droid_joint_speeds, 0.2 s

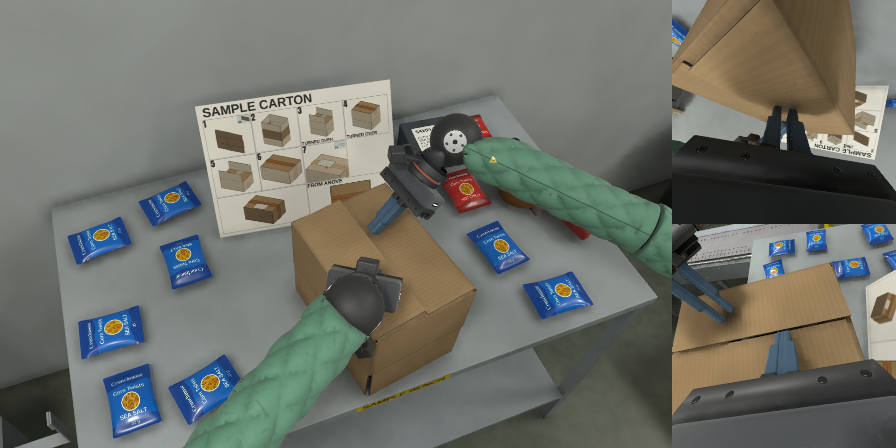R joints 77 20 -68 66 -70 74 -59, 960 55 248, -10 71 -70, 99 15 0, 0. L joints 87 47 -89 108 67 -48 32, 867 107 252, 56 -45 -70, 60 80 -3, 9. Torso joints 634. Base. Camera 396 385 1110, 55 -25 -80, -39 -92 2

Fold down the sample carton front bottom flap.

[0.00, 0.00, 0.00, 0.00, 0.00, 0.00, 0.00, 1.00, -0.02, 0.00, 0.03, 0.00, 0.10, 0.03, 0.01, 0.82, 0.000, 0.000, 0.000, 0.00]
